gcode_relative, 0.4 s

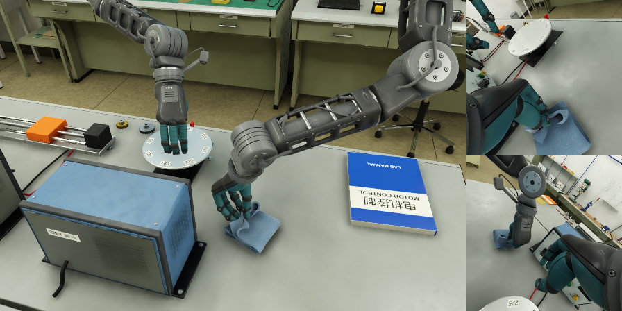R 381 -177 168, 0 0 -100, 92 39 0, 29, tips 15 25 124, 21 69 125, 4 69 125, -12 69 121. L 434 -17 41, 9 29 -95, 30 90 31, 0, tips 15 -36 126, 21 -50 126, 4 -48 125, -13 -47 122. Base. Camera 1004 160 680, -74 -25 -62, -31 95 -2

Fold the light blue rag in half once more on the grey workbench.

T1 G91 G1 X0.0 Y0.0 Z0.0 A0.0 B0.0 C0.0 S29.5
T2 G91 G1 X-0.2 Y-1.2 Z-1.7
T2 M100 (thumb) -1.9 5.8 5.2
T2 M100 (index) 0.8 -4.9 2.9
T2 M100 (middle) -1.0 -4.5 2.0
T2 M100 (ring) 0.0 -3.6 0.4
